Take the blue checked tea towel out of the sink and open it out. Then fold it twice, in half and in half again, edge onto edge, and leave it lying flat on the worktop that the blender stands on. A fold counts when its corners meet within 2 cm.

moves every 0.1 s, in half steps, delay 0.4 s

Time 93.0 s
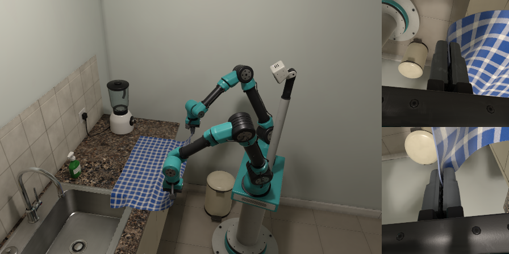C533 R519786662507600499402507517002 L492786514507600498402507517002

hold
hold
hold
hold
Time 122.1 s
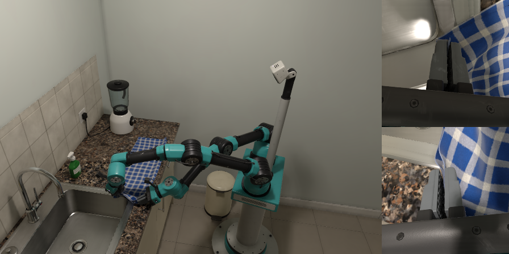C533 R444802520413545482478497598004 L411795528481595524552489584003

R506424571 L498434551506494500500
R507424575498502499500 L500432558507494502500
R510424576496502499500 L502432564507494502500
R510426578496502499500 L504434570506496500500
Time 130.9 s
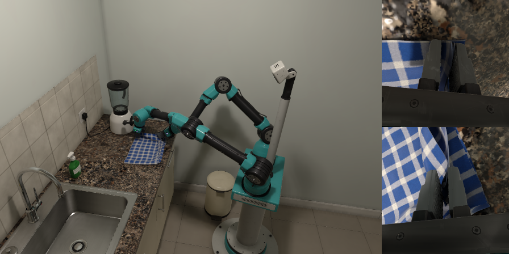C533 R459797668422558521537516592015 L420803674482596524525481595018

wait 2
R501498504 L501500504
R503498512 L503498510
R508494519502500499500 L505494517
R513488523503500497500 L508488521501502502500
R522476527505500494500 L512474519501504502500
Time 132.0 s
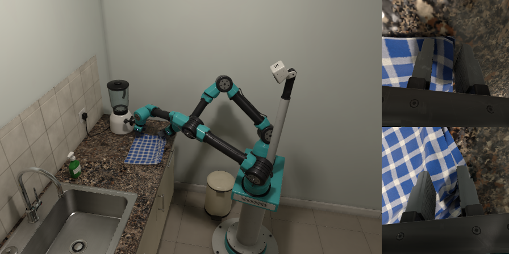C533 R461795672423559522537514592028 L421801678482595524526481595028

R535468506503494476540 L523454466495516497540
R534474501500490473540 L526458459493518496540
R531480499499490469540 L526464453491518496539
R527484500499490469532 L524468453491516496500
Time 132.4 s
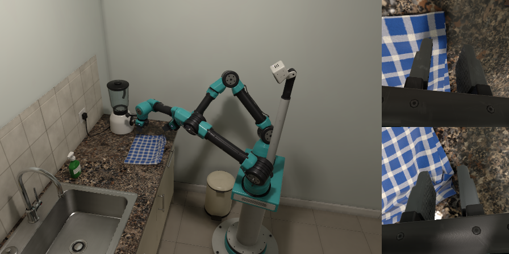C533 R469786676428565525537505593033 L425790677483596524533482593035

R527484500497488470500 L523468451491516496500
R527484500497488470500 L521470452491516496500
R529482498499488469500 L523468450491518496500
R531482499499488469500 L525466449491518496500
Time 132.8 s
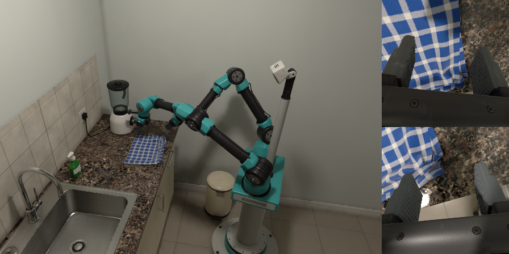C533 R476781677441578520531498595069 L431781668488597520545487588071

R531482499499488467500 L525466451491518496500
R529484500499490469500 L521470456491516496500
R525488499498490473500 L518476461493514496500
R516490499499492482500 L515482473495510497500
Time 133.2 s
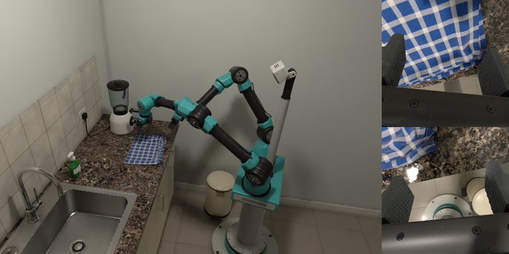C533 R482778676459590514521495598088 L436774657493599515556491583088

R510492499500496487500 L511486480496506499500
R506496500500498492500
L501498498
hold
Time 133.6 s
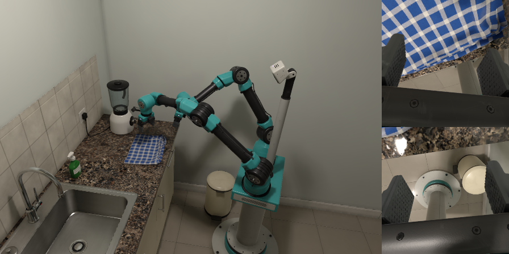C533 R488774676476597509511493599088 L440769648496599510565495576088

hold
R496502501502496501460 L497502503502500499460
R492504500504492501460 L495506506506500498460
R487506500504484501460 L493510510510500499460
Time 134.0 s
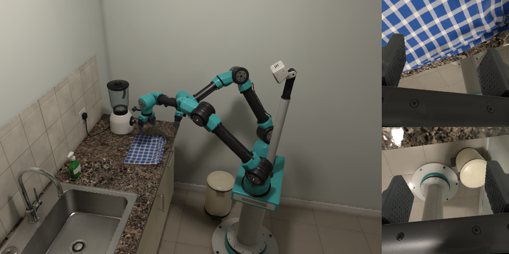C533 R489774676481598508509493599088 L441767647496600509566496575088

R481508499505476503460 L488514516512498499460
R477510499507472504460 L485520519514498498460
R472512498509468504460 L483524522518498497460
R470512498509464504460 L482522524520496498460
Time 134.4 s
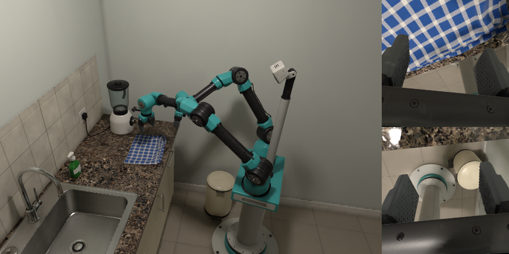C533 R488774676480598509505491600070 L440768647497599512566493575075

R472512498509464504461 L482522524520496498460
R472512498509466504500 L484520523518498497466
R470512496509464504500 L482520524520498496500
R472512498509466504500 L482522524520498498500
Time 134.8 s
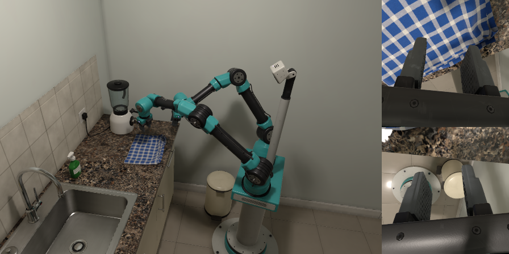C533 R483776676475596510482486597034 L437772652498597523564483575039

R472512496509466504500 L481522522520498498500
R472512498509464504500 L484522523518498497500
R472514498509464504500 L482522524518498497500
R472514498509466504500 L482520524520496498500
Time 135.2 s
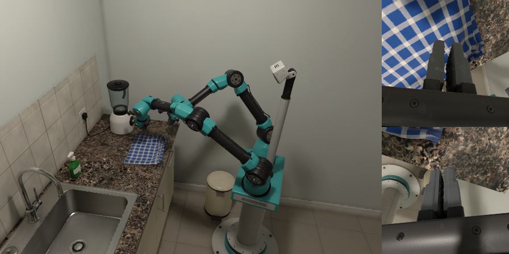C533 R477779675471595509458479588000 L433777657500593537562471573003

R472512498507466504500 L483522522520496498500
R472512498509466504500 L483522522518498499500
R470516496512466505500 L482526524518498497500
R470520496512466505500 L484528523518498497500
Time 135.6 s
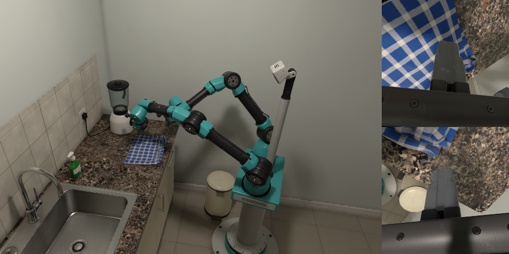C533 R471782674466594507437472572000 L430782663501587549561460569000

R470526498514468504500 L486536523516498497500
R471532500516468506500 L486542525514498498500
R471536500517470508500 L488544524512498499500
R475534499516474506500 L490542522510498499500
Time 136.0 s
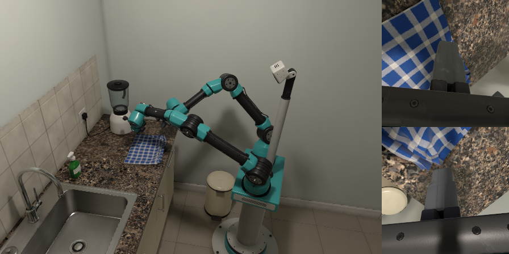C533 R464785674462592505422465551000 L426787668502579561558450564000

R479528498514478506500 L491536517508496500500
R484520501510484505500 L493526512506498500500
R490512501507490502500 L496516509504500499500
R496506499 L497506505
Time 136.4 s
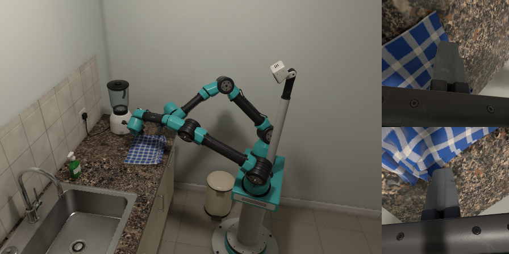C533 R458792674457590507414457527000 L423795673502573568557443559000

R498504501501498502500
hold
R500500500500500500500
hold
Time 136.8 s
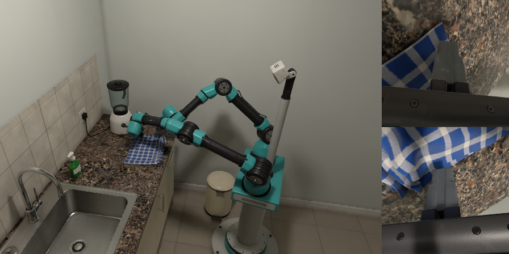C533 R455796674454588508413453515000 L422800675501570571556440558000

hold
L500502500
L500506500
L500510500
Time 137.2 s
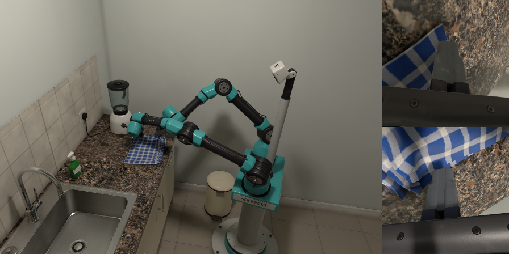C533 R455796674453588508413453514000 L422800675502570571556440558000

L500512500
L500512500
L500512500
L500510500
L500500500
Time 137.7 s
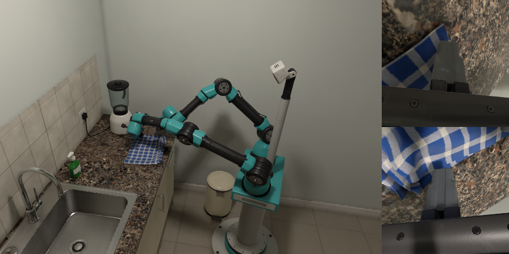C533 R455796674454588508413453514000 L422802675502570571556440558000

hold
hold
hold
hold
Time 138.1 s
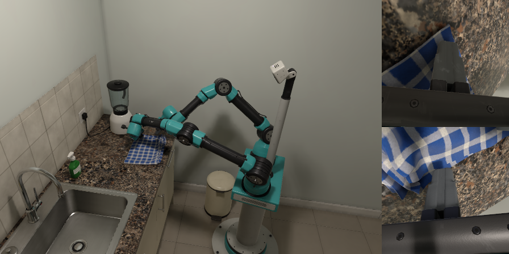C533 R455796674454588508413453514000 L422803675501570571556440558000

hold
R500510500
R502520499
R501530498
R503534497
R508530498
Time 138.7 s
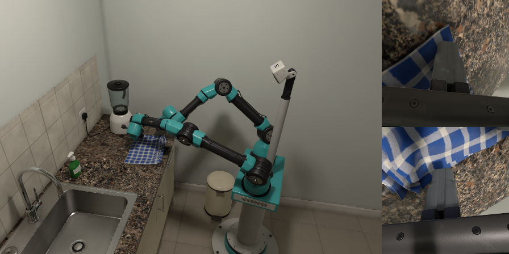C533 R455796674453588508413453514000 L422803675502570571556440558000

R516518497498500501500
R522508496
R524502497
R524500497
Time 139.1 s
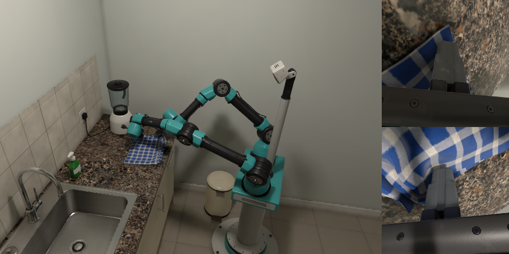C533 R455803673454588508413453514000 L422803675502570571556440558000

R524502497
R526502497
R526500497
R526500497
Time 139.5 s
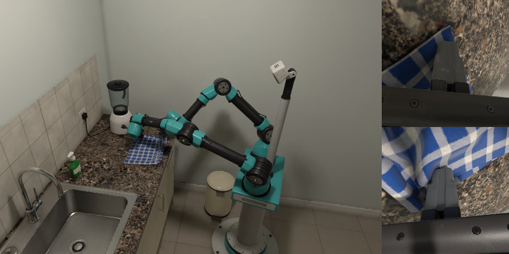C533 R460804673453588508413453515000 L422803675502570571556440558000

R525500499499500498500
R525494499
R523486500499500498500
R521474500500500494500
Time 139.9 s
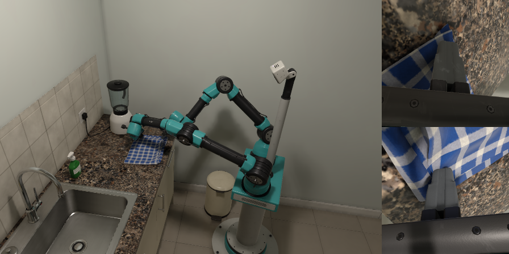C533 R465804672453588508413453515000 L422803675502570571556440558000

R515464502500500492500
R509458504499500488500
R508458506499500482500
R507460502498500478500
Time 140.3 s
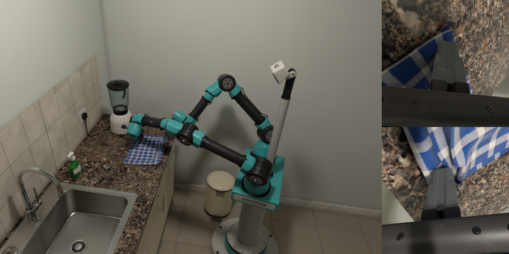C533 R471802672455589508412454515000 L422803675502570571556440558000

R504464501496500480500
R502474501497500484500
R502486499
hold
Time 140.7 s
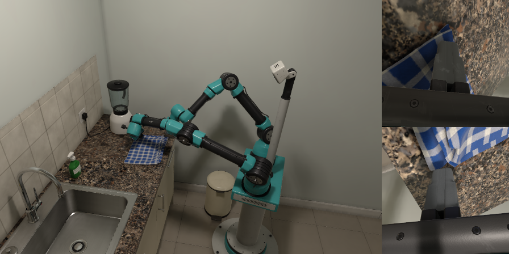C533 R473794673464593506408464515000 L422803675502570571556440558000

hold
hold
R494504500497502497520
R489510499494502493500
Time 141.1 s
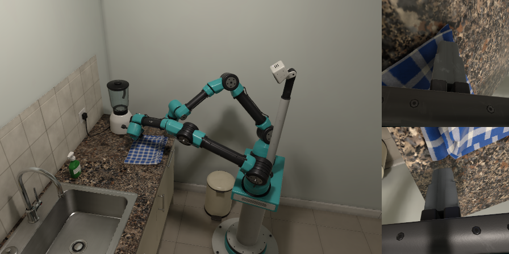C533 R474789672473596505405472516000 L422803675502570571556440558000

R483516499488504489500
R477522499483506484500
R474526497482508482500
R474528497485508484500
R478528496487506485500
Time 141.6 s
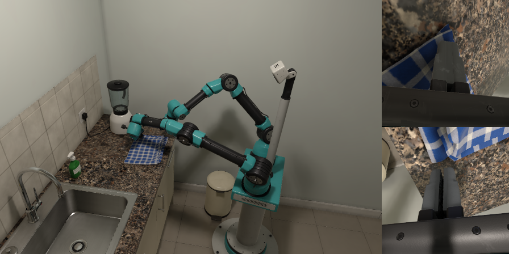C533 R473790672475597503405475517006 L422803675502570571556440558000

R480526497490506488500
R487520498494504493500
R492512500497504497500
R496506501499502498500
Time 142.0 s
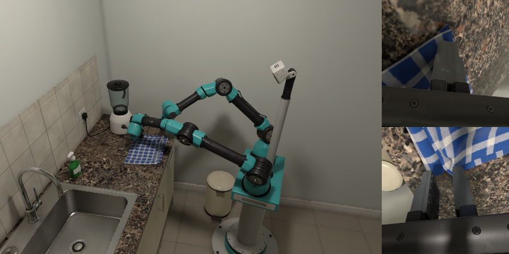C533 R467795672487599492404489525020 L422803675502570571556440558000

hold
R500500500
hold
R500500500500500500508
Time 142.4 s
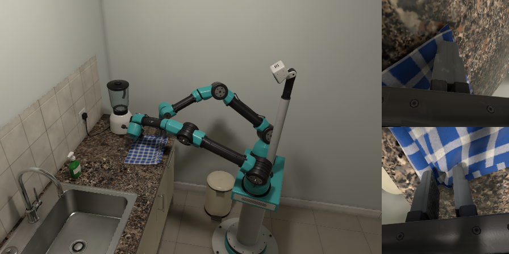C533 R464799671492599487404496528020 L422803675502570571556440558000

R498504501501500498500
R496510501503500497500
R496516501503500495500
R498520501
R498518501
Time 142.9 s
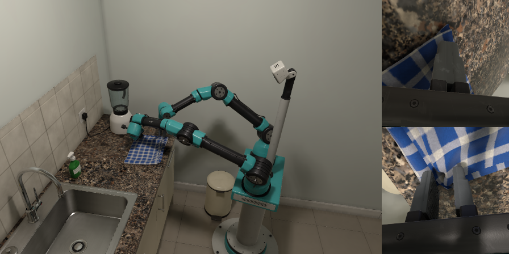C533 R464800671493599487404497528025 L422803675502570571556440558000

R498512501499500498494
hold
R499504498
hold
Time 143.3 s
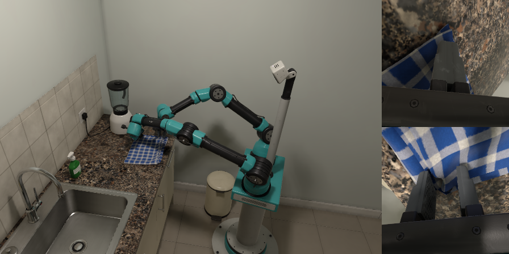C533 R463803672496599488404499528028 L422803675502570571556440558000

R500502500500500500478
R500500500
hold
hold
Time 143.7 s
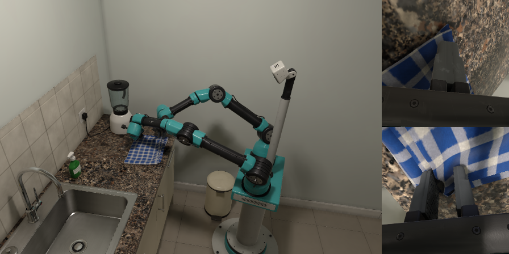C533 R463805671497599488404500528022 L422803675502570571556440558000

hold
hold
hold
hold
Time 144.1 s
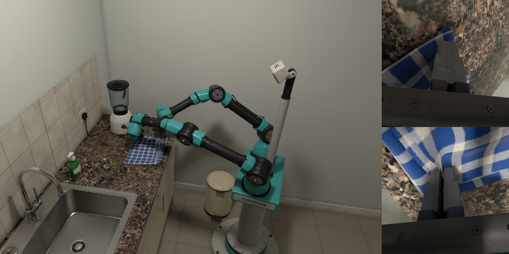C533 R463805671496599488404500528003 L422803675502570571556440558000

R500498500 L499494496
R500496500 L498486492
R500494500 L497474484499500502500
R499490502 L499466475497502505540
R499488502499500498500 L501462462492508507540
R500488500498498494500 L504466455484514509540
R500488500496498495500 L506466448480520510540
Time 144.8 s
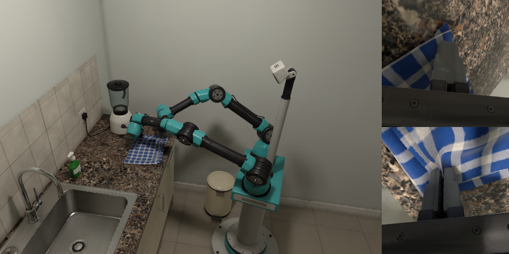C533 R463804671497599488404500528002 L422801674501570571556440558000

R500486500496498495500 L507468446478522511540
R501486502496500493500 L506470444478522511540
R501488502496500493500 L506470444477522513540
R501488502496498493500 L506470444477522513540
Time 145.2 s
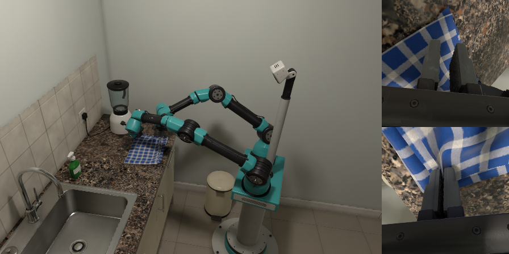C533 R463802672499599487404503527002 L422793666502576565563449558020

R500486500496498493500 L507470446476522511537
R500488500496498493500 L506470444476522511500
R500488500496500493500 L507468446479522513500
R500488500496500493500 L505468446479522513500
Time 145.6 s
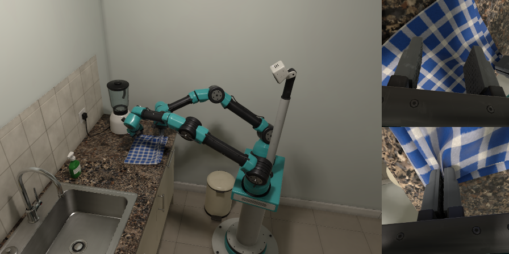C533 R463799672504599484404508527002 L423787653504586551577464554056

R501488502496498495500 L504472451480520510500
R501492502497498497500 L503480462483514507500
R500494500499500496500 L503486474489508505500
L501496489495504504500
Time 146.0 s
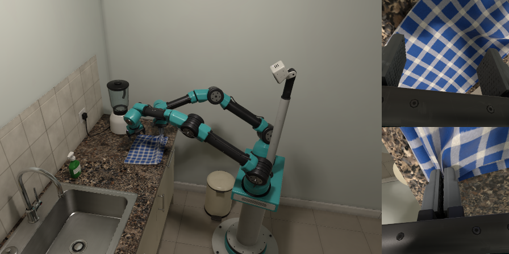C533 R463796672509598481404514526002 L425780641503593536587480545088

hold
hold
R500500500504498499500
R498498499510498497500
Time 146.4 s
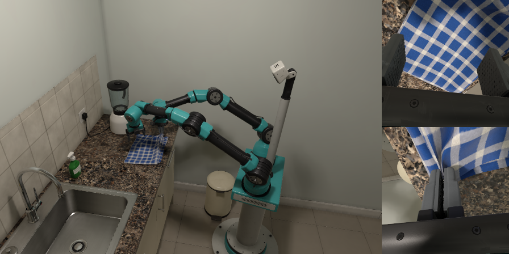C533 R463794672512597479405517525002 L425776634501597526592489538088

R493498498517496493500
R491498498524494491500
R491500498528492490500
R492498500526494490500
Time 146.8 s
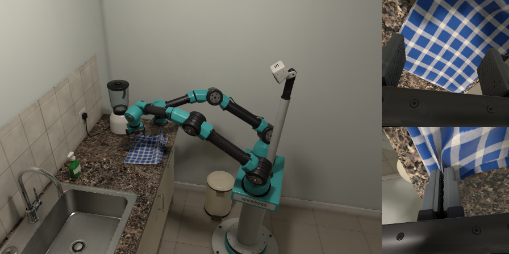C533 R463794672513597481405517524002 L425776634500597525592490538088

R494502500518496489500
R496508499507496488500
R500514500492500488500
R502520501480502489500
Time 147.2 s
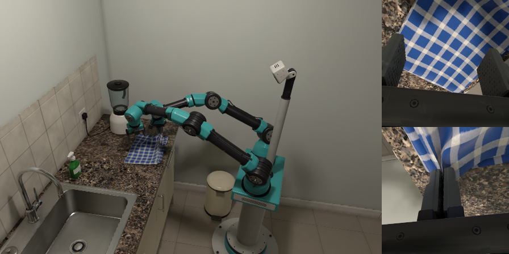C533 R461794672520598499405519523002 L425776634500597525592490538088

R505522503476504490500
R504524499478504490500
R504524499483504492500
R506524500490504495500
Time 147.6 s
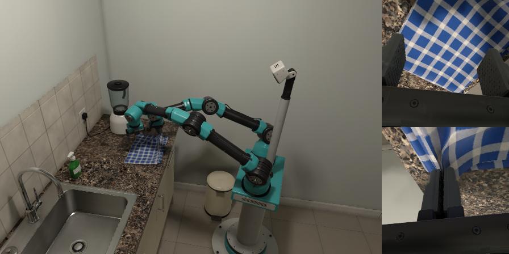C533 R461796672528596500406527522002 L425776634500597525592490538088

R506516500493502498500
R502512501
R501504502498502499500
R500502500
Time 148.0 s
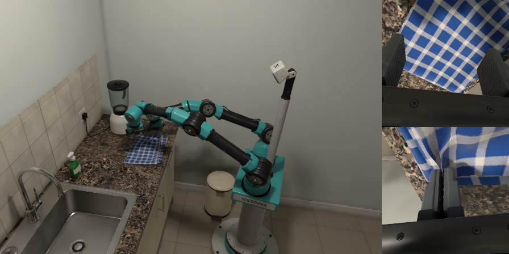C533 R462801672533593486409536520002 L425776634500597525592490538088

R500500500500500500500
hold
hold
R500500500501500504500
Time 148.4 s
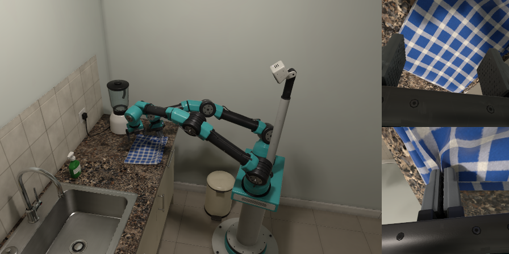C533 R462803672534592483410537520002 L425776634500597525592490538088

R500500500503500512500
R500500500506500519500
R500500500506500527500
R500498500507498531500
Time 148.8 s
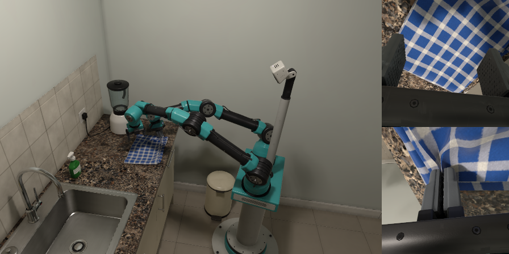C533 R462803672534593483409537520002 L425776634500597525592490538088

R500498500508498533500
R500498500508500535500
R500498500508500535500
R500498500508500535500
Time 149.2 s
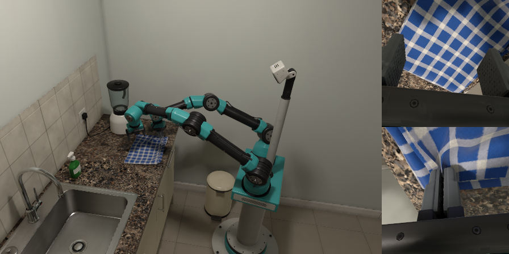C533 R462803672519597487405521522002 L425776634501597525592490538088

R501498502508500535500
R499498502508500535500
R498500501508500535500
R498502499507500531500
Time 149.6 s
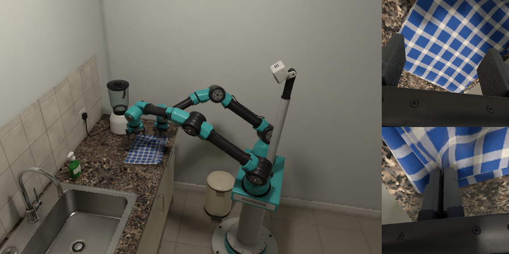C533 R462803672494600494402495522002 L425776634501597525592490538088

R496502501505498530500
R497502503506498527500
R498502501505500524500
R498500499504500520500
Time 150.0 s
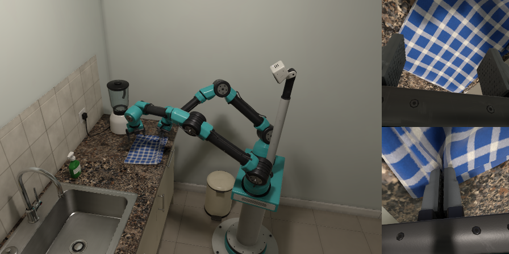C533 R462803672469595500407469521002 L425776634501597525592490538088

R498502501503500518500
R499502502503500518500
R498502501503500518500
R499502502504500520500
